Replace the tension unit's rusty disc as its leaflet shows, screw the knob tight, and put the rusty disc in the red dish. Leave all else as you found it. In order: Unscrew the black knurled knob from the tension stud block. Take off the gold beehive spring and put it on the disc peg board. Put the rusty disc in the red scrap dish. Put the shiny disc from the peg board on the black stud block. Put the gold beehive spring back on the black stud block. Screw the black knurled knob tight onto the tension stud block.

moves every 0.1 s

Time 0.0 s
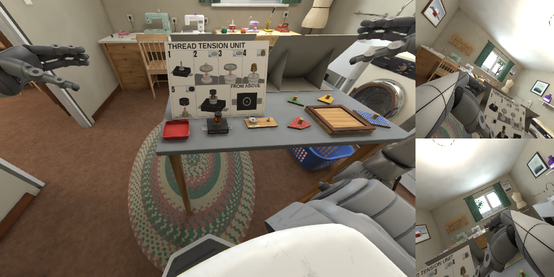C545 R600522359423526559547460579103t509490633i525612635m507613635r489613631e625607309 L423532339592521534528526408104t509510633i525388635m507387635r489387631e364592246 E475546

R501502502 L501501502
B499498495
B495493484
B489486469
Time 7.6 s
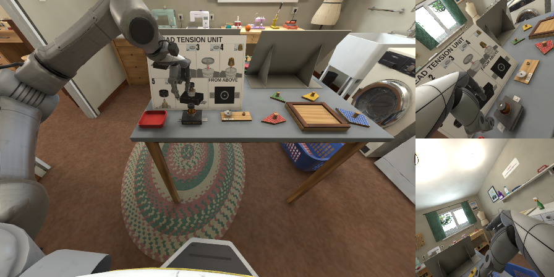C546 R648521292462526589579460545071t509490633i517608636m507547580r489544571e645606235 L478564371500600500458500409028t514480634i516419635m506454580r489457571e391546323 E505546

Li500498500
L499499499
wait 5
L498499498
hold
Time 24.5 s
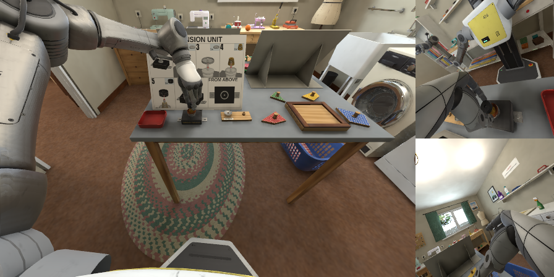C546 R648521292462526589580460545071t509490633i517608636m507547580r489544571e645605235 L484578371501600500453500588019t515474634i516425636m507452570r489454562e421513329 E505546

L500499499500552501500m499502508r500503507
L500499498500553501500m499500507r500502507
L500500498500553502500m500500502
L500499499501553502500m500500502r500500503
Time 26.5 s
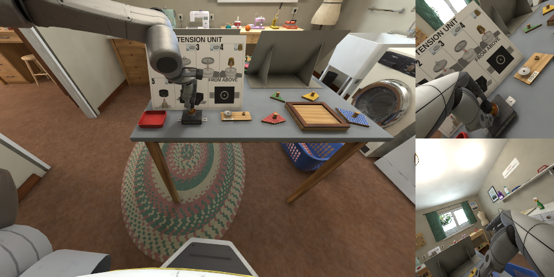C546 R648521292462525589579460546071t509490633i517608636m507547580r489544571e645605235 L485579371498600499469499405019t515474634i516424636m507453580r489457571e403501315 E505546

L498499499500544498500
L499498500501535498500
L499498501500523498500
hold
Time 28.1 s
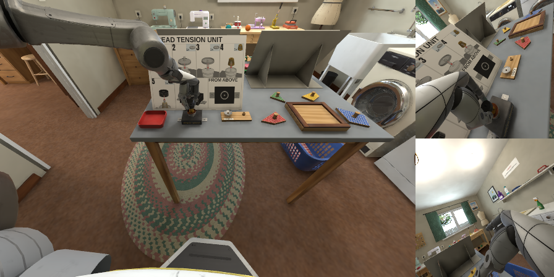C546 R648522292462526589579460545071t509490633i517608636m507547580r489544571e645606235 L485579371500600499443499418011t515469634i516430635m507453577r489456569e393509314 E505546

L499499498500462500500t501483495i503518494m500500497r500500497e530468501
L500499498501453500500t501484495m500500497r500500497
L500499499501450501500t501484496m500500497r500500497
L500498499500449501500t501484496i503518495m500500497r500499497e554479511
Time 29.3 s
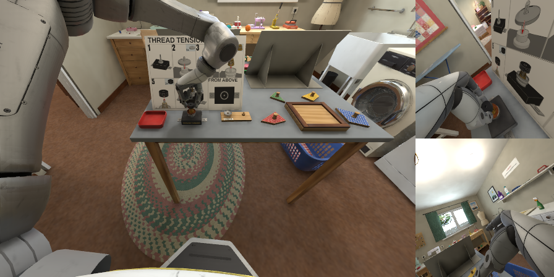C546 R648522292462526589580460545071t509490633i517608636m507547580r489544571e645606235 L484578371500600501600500507012t515469634i516431635m507452568r489454560e443499326 E505546

L499499499499449500500t502483495e516523512
L500499499499449500500t502483495
L500499499500448500500t502483495
L499499499500449499500t502483495
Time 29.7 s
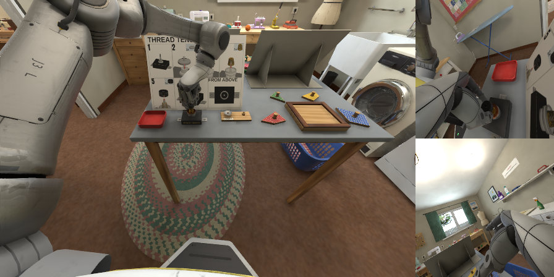C546 R648521292462526589579460546071t509490633i517608636m507547580r489544571e645605235 L485578371499600500566500575012t515469634i516431635m507451568r489454560e446508331 E505546

L499499499500449499500t501483495
L499499499500449499500t501483495e480514505
L499499499500449499500t501483495
L498499499500449498500t501483495
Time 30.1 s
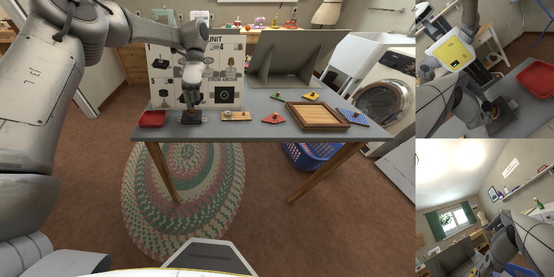C546 R648521292462526589579460546071t509490633i517608636m507547580r489544571e645605235 L485578371498600501496499600012t515469634i516431635m507451568r489454560e437514333 E505546

L498499500500448498500t502483495e460498494
L498499499500448498500t501483495
L498499499500448498500t501483495
L498499500500449498500t501483495e457487480
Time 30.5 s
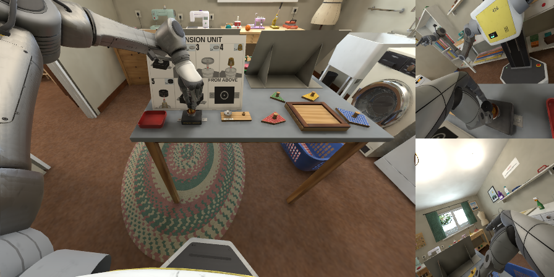C546 R648522292462525589579460546071t509490633i517608636m507547580r489544571e645606235 L485578371499600500427499569012t515469634i516431635m507451568r489454560e419511328 E505546

L498499499501449498500t501483495
L498499499501453498500t501483495
L498499499501463498500t501483495
L498499499500476499500t501483495
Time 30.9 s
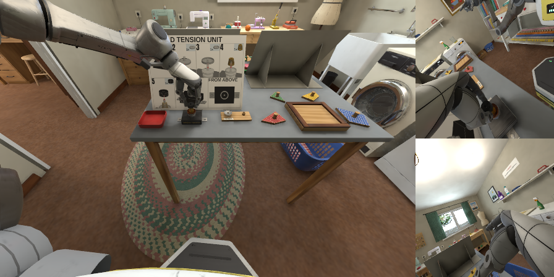C546 R648521292462525589579460546071t509490633i517608636m507547580r489544571e645605235 L485578371499600500401499514012t515469634i516431635m507451568r489454560e406503318 E505546

L499499499500489499500t501483495
Lt501483495
L498499499t501483495
Lt501483495
Lt501483495
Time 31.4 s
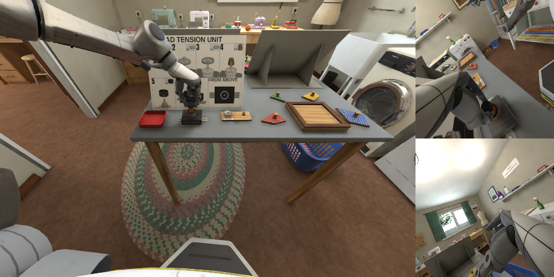C546 R648521292462526589579460545071t509490633i517608636m507547580r489544571e645605235 L485578371500600500400500509012t515469634i516431635m507451568r489454560e404502317 E505546

Lt501487496i502513496
L499499499500501500500t500496499i501504499
L499499499500503500500t500501500i500499500
L499499499501507500500
L499499499501513500500t500501500
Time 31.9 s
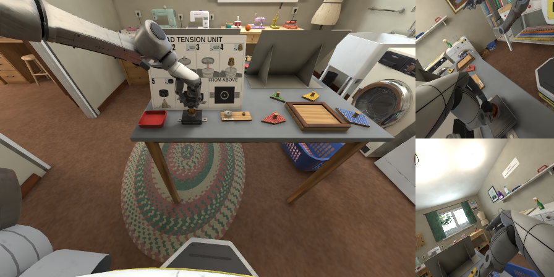C546 R648521292462526589579460545071t509490633i517608636m507547580r489544571e645605235 L485578371500600500401500517014t515470634i516428636m507451568r489454560e404503317 E505546

L499499499500525500500t500501500i500500499
L499500499500537500500t499503500i500498500e526515521
L499500500500545500500t499505500i500495500m500501503r500501503
L500500500499550501500t499503500m500502507r500501506
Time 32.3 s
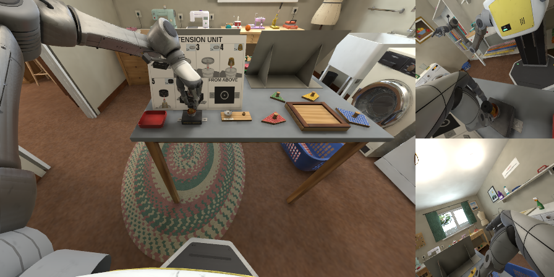C546 R648521292462526589580460545071t509490633i517608636m507547580r489544571e645605235 L485578371501600501426500568019t515474634i516425636m507452570r489454562e413509325 E505546

L500500499499552501500i500498500m500502508r500501506
L500499499500552501500m499500507r500501506e550512518
L500499499500552501500m499499505r500501505
L500499498500553502500m500500502r500501504
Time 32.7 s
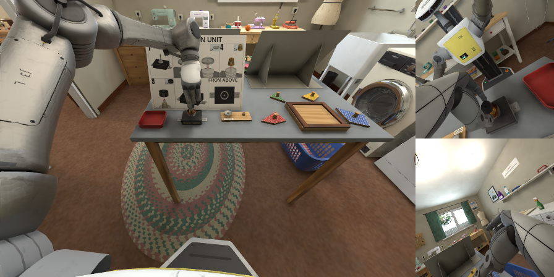C546 R648522292462526589580460545071t509490633i517608636m507547580r489544571e645606235 L485578371502600500496500600020t514475634i516424636m507453578r489456569e432514332 E505546

L500499499500553502500m500500502
L500499499501553501500m500500502e534490498
L499499499501552501500
L499498498501552502500r500500501
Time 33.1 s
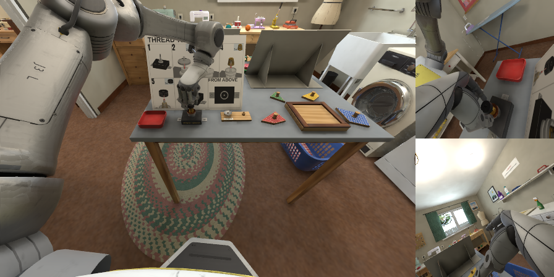C546 R648522292462526589580460545071t509490633i517608636m507547580r489544571e645605235 L484578371501600500568499573020t514474634i516424636m507453580r489456571e444511332 E505546

L499498499501552502500
L499499499501553501500e504477489
L499499499500553501500
L499498499500553501500
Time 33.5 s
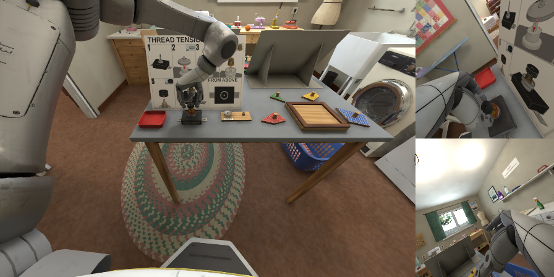C546 R648522292462525589579460546071t509490633i517608636m507547580r489544571e645605235 L484578371500600499600500502020t514474634i516424636m507453580r489456572e444501327 E505546

L499498499501552500500
L499498499501552500500e473482486
L499498499501552500500
L500498499500553499500
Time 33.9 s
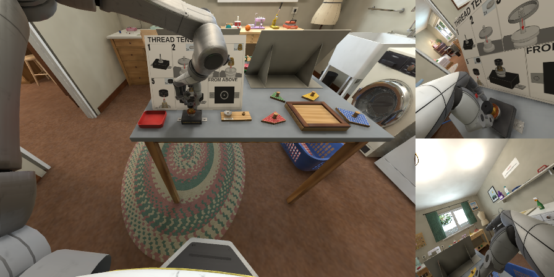C546 R648521292462525589579460546071t509490633i517608636m507547580r489544571e645605235 L484578371499600500572500431020t514474634i516424636m507453580r489456572e432494322 E505546

L500499499500553499500e454498488
L499500499501552499500
L499499499500552499500
L499499499500553499500e447519489
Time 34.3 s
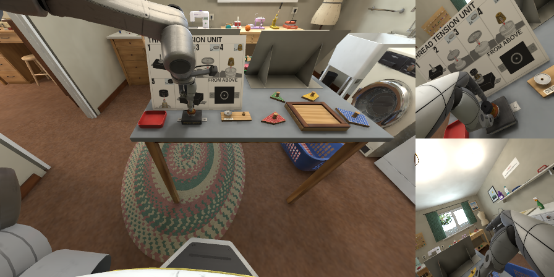C546 R648521292462525589579460546071t509490633i517608636m507547580r489544571e645606235 L485578371498600499502499400020t514474634i516424636m507453580r489456572e412496317 E505546

L498499499500552498500
L499499498500550498500
L498499499500541498500
L499499500500531498500
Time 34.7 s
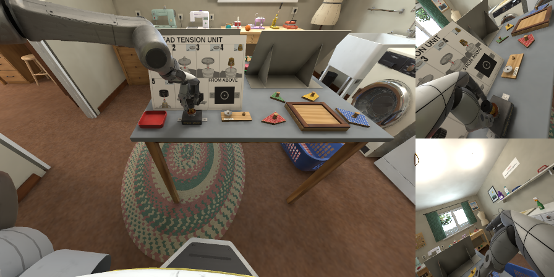C546 R648522292462526589579460546071t509490633i517608636m507547580r489544571e645606235 L485578371498600500439499421020t514474634i516424636m507453580r489456572e395507314 E505546

L499499500500518498500
L499499500500507498500
hold
hold
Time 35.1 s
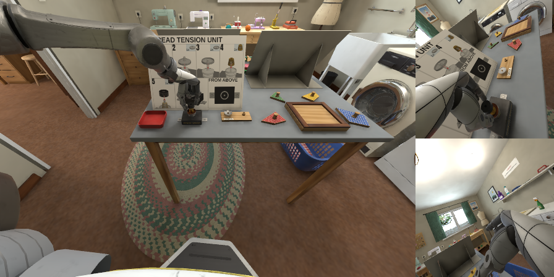C546 R648522292462526589579460545071t509490633i517608636m507547580r489544571e645606235 L485578371499600500431500428020t514474634i516424636m507453580r489456572e391512314 E505546

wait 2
Lt500497500i500504500
Lt501495500i500506500
L499499499500499500500i500506500
Lt501496500i500506500
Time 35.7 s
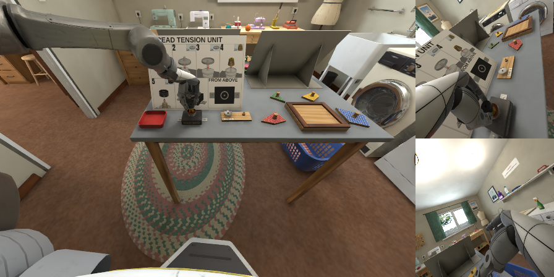C546 R648522292462526589579460545071t509490633i517608636m507547580r489544571e645606235 L485578371500600500431500427014t515471634i516428636m507453580r489456572e391512314 E505546

L499499499500499500500t500499500i500502499e503496500
L499499499500497500500t500495499i501508498m500500499r500500499
L499500499500491500500t501488497i502513496m500500497r500500497
L499499499500483500500t502483495i503518495
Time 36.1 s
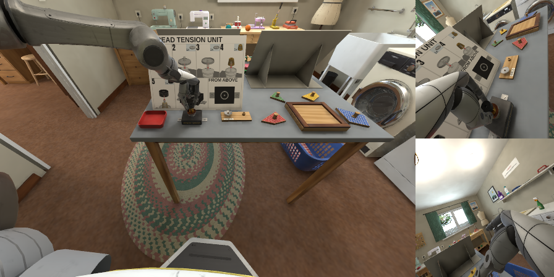C546 R648522292462526589579460545071t509490633i517608636m507547580r489544571e645606235 L485578371500600500439499421012t515469634i517430635m507453578r489456570e393510314 E505546

L499499498500469500500t501483495m500500496r500500497
L500499498500457500500t501483495i502517495m500500497r500500497
L500499499501451501500t501484495m500500497r500500497
L500498499501449501500t501484495i502518494m500500497r500500497e552473509
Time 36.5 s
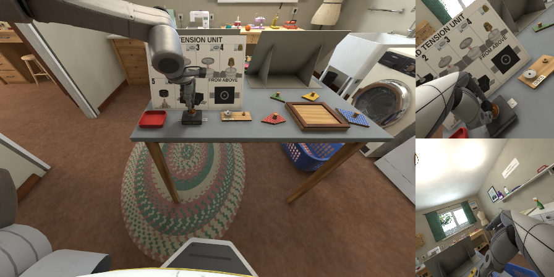C546 R648522292462526589580460545071t509490633i517608636m507547580r489544571e645606235 L485578371501600499498499400011t515468634i516430635m507453575r489456566e405498315 E505546

L500498499501448501500t501484496m500500497r500499497
L500499499500449501500t501484496m500500497r500499497
L499499499500449501500t501484496m500500497r500499497e554495513
L499499499500448502500t501484495i503517495m500500497r500499497
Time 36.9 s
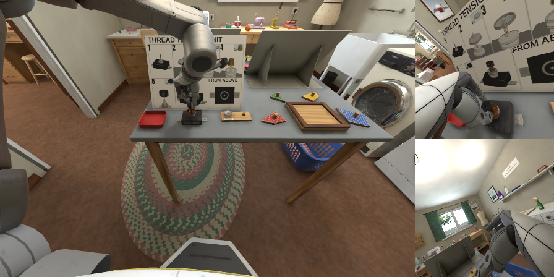C546 R648522292462526589580460545071t509490633i517608636m507547580r489544571e645606235 L485578371501600500568499427011t515469634i516431635m507453571r489455562e426493319 E505546

L500499499500448502500t501483495m500499497
L500499499500449501500t501483495r500499499
L499499499500449500500t501483495
L499499499500449500500t501483495m500499499e527519513
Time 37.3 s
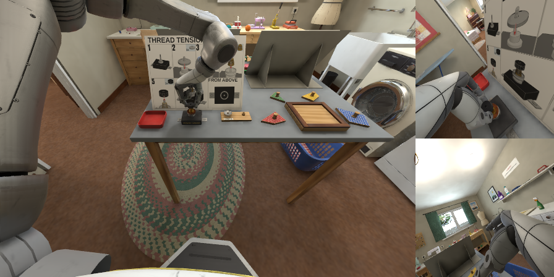C546 R648522292462526589580460545071t509490633i517608636m507547580r489544571e645606235 L484578371501600500600499496011t515469634i517431635m507452568r489454561e441498325 E505546

L500499499499449500500t501483495
L500499499499449500500t501483495
L499499500500448500500t501484495
L499499500500449500500t501484495
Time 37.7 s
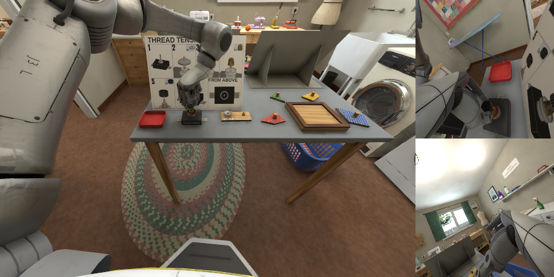C546 R648522292462526589579460545071t509490633i517608636m507547580r489544571e645606235 L485578371499600501575500567012t515469634i517431636m507451568r489454561e446507330 E505546

L499499499500449499500t501484495e492520509
L499499499500449499500t501484495
L499499499500448499500t501484495
L498499500500448499500t501484495e470507501
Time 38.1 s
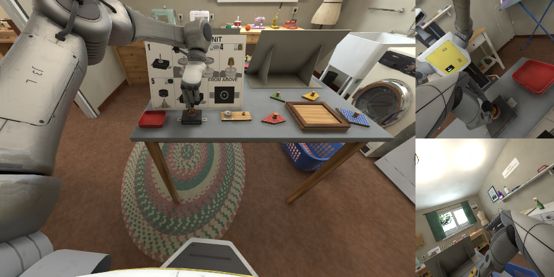C546 R648521292462526589579460546071t509490633i517608636m507547580r489544571e645605235 L485578371499600501507499600012t515469634i517431636m507451568r489454561e439513333 E505546

L498499500500449498500t501484495
L498499499500449498500t501484495
L498499499500448498500t501484495e456491487
L498499500500448498500t502483495
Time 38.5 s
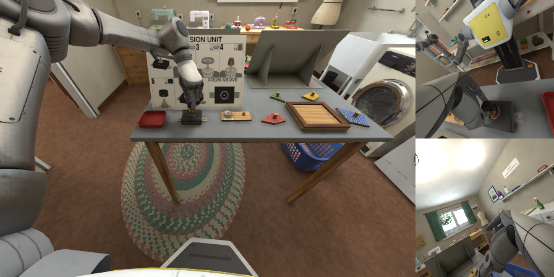C546 R648521292462526589579460546071t509490633i517608636m507547580r489544571e645605235 L485578371498600500436499577012t515469634i517431636m507451567r489454561e423511329 E505546

L498498499500448498500t502483495
L498499499500449498500t502484496
L498499499501457498500t502483495
L498498499501467498500t502483495e481485482
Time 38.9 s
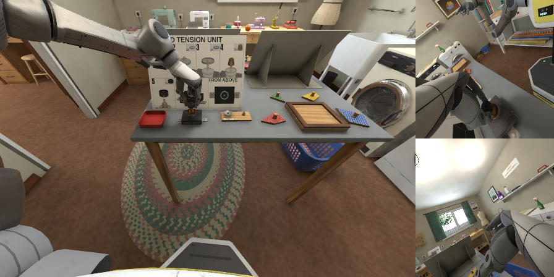C546 R648521292462525589579460546071t509490633i517608636m507547580r489544571e645606235 L485578371499600500402499519012t515469634i517431636m507451567r489454561e407504319 E505546

L498499499500482499500t502483495
L499499499500493499500t502484495
Lt502484495
Lt501486496i501514495
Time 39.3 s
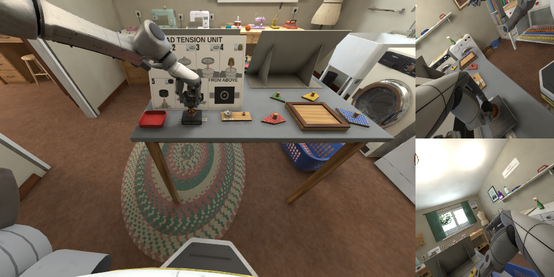C546 R648522292462526589579460546071t509490633i517608636m507547580r489544571e645606235 L485578371500600499400500508012t515469634i517431636m507451567r489454561e405501316 E505546

Lt501491498i501509497r500499499
Lt501493498i501507498
L498498499m500500501r499500500
Lr500501501
Li501509498
Lt501491498i501511497
Lt501489498i501513497
Lt501487497i502514496
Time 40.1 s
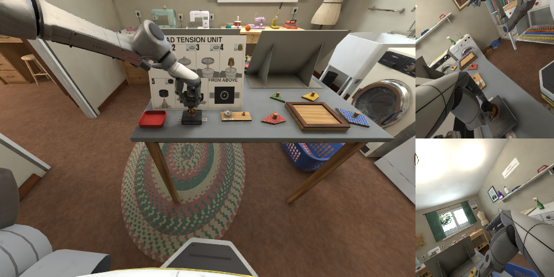C546 R648522292462526589579460545071t509490633i517608636m507547580r489544571e645606235 L485578371500600500400500508012t515469634i516430636m507451568r489454561e404501316 E505546

L499498499501501500500t500493498i501508498
Lt500500499i500501500
L499499499500504500500t500501500i500499500
L499499499500509500500t500501500i500499500
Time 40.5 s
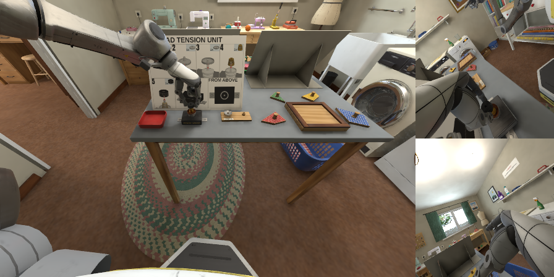C546 R648522292462526589579460545071t509490633i517608636m507547580r489544571e645606235 L485578371500600500401500513015t515470634i516428636m507451568r489454561e404502317 E505546

L499499499500518500500t500501500i500499500
L499499500500530500500t500501500
L499500500500540501500t499503500i500497500
L500500499500547501500i501497499
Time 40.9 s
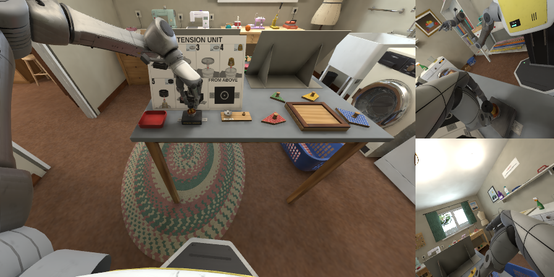C546 R648522292462526589579460545071t509490633i517608636m507547580r489544571e645606235 L485578371500600501419500559018t515472634i516426636m507451568r489454561e411507323 E505546

L500500499499551501500t500501500e547516523
L500500499499552501500t500501500i500499500m500501505r500502505
L500499499500553501500m500500506r500501506
L500499498500553501500m500500506r500501506
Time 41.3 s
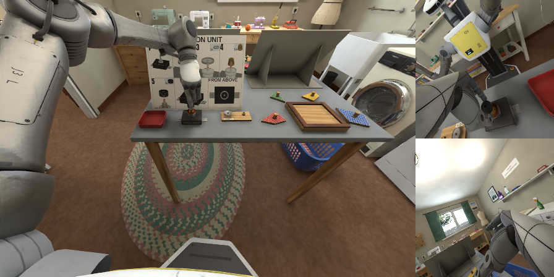C546 R648522292462526589580460545071t509490633i517608636m507547580r489544571e645606235 L485577371502600501485500599020t515473634i516424636m507452573r489455566e429513332 E505546

L500499498500552502500m500500502r500501506e544501506
L500499499500552502500m500500502
L500499499500553502500m500500502
L499499499501553502500r500500501e524484493
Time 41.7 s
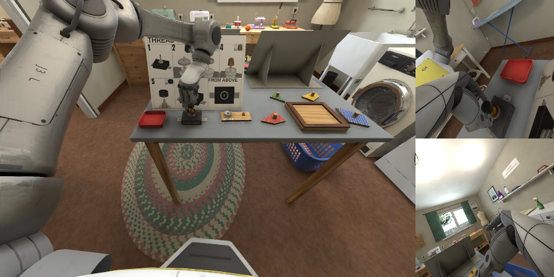C546 R648522292462526589580460545071t509490633i517608636m507547580r489544571e645606235 L485578371501600500559500580020t515474634i516424636m507452576r489457571e443512332 E505546

L499499498501552501500m499500502
L499499498500552501500m499500502
L499499499501553501500m500500502
L499498500501553501500m500500502e493476487
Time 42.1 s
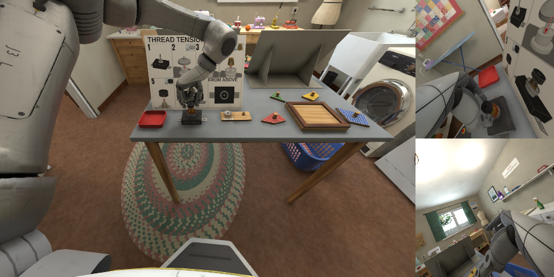C546 R648521292462526589579460546071t509490633i517608636m507547580r489544571e645605235 L484578371500600499599500514020t515474634i516424636m507452578r489456571e445502328 E505546

L499498499501552501500
L500498498501552500500m500501501
L499499499500553500500m500501501
L499499499500553500500e464488487
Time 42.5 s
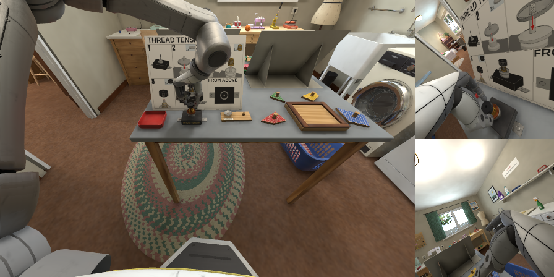C546 R648522292462525589579460546071t509490633i517608636m507547580r489544571e645606235 L484578371499600499580500440019t515474634i516424636m507453580r489456571e435494323 E505546

L499499499501553499500
L499498498501552499500
L499499498500552499500
L499500499500552499500e448515488
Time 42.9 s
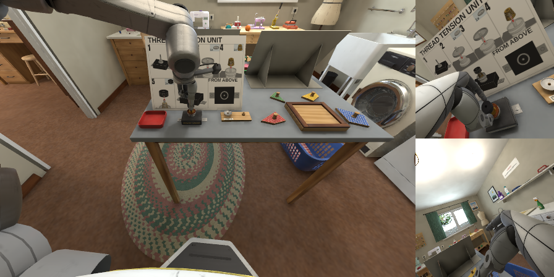C546 R648522292462525589579460546071t509490633i517608636m507547580r489544571e645606235 L485578371499600499513500401019t515474634i516424636m507453580r489456571e415495317 E505546

L499499499500552498500
L499499498499551498500
L499499499500547498500
L499499500500538498500
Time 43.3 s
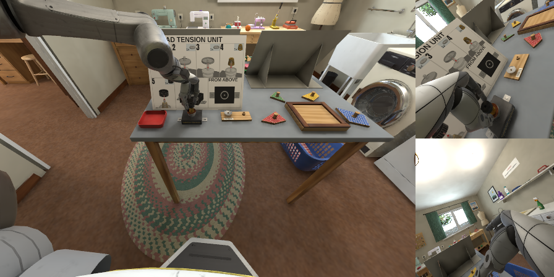C546 R648521292462526589579460546071t509490633i517608636m507547580r489544571e646605235 L485577371498600500444499417019t515474634i516424636m507453580r489456571e396505314 E505546

L498499500500526498500e483523501
L499499499500513498500
L499499499500504498500
hold
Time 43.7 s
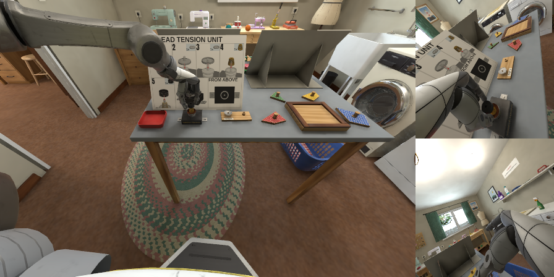C546 R648521292462525589579460546071t509490633i517608636m507547580r489544571e645605235 L485577371499600500430500428019t515474634i516424636m507453580r489456571e392511314 E505546

hold
Lt500499501i500504500
Lt501496501i500506500
L500499499500499500500i500506499
Lt501494500i500506500
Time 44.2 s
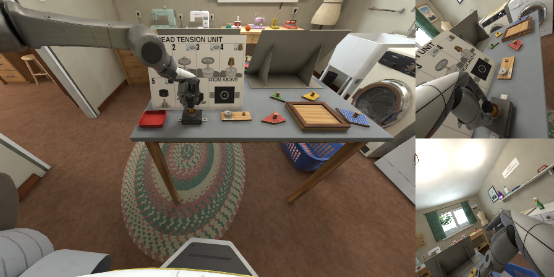C546 R648521292462526589579460545071t509490633i517608636m507547580r489544571e645605235 L485577371500600500431500428014t515471635i516428636m507453580r489456571e392511314 E505546

L499499499500498500500t501497500i500501500
L499499499500497500500t501493498i501507498
L499500499500491500500t501487496i502513496m500500497r500500497
L500500499500483500500t502482494i503518494
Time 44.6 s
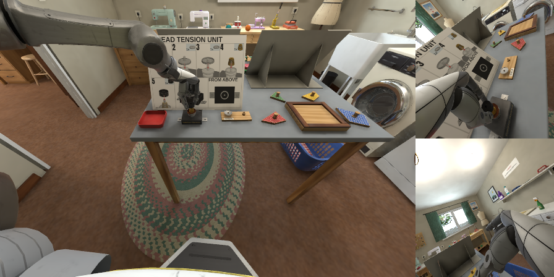C546 R648521292462526589579460545071t509490633i517608636m507547580r489544571e646605235 L485577371500600500436499423012t515469634i517430635m507453579r489456570e393509313 E505546

L500499498500469500500t501483495m500500496r500500497
L499498498501457500500t501482495i502517495m500500497r500500497
L500498499501452501500t501483495m500500497r500500497e545467505
L500498499500449501500t502483495m500500497r500500497
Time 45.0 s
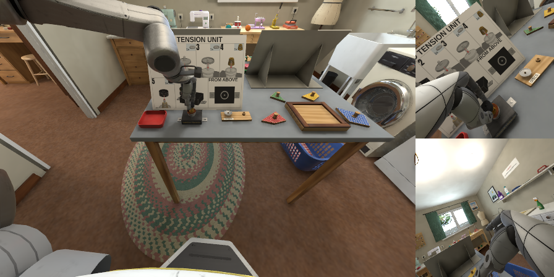C546 R648521292462526589580460545071t509490633i517608636m507547580r489544571e645605235 L485578371501600499488499401011t515468634i517430635m507453575r489456566e405497314 E505546

L500498499501448501500t501483495m500500497r500499497
L500499499501448501500t501483495m500500497r500499497e556487512
L500498499500449501500t501483495m500500497r500499497
L500498499500449502500t501483495m500500497
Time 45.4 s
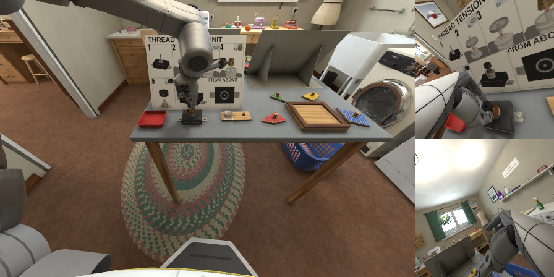C546 R648521292462526589580460545071t509490633i517608636m507547580r489544571e645605235 L485577371501600500561499421011t515469634i517431635m507453571r489455562e426492319 E505546

L500499500500448502500t501483495m500499497r500499498
L500499500500448501500t501483495e540512513
L499499499500449500500t501483495r500498499
L499499499500449500500t501483495m500499499
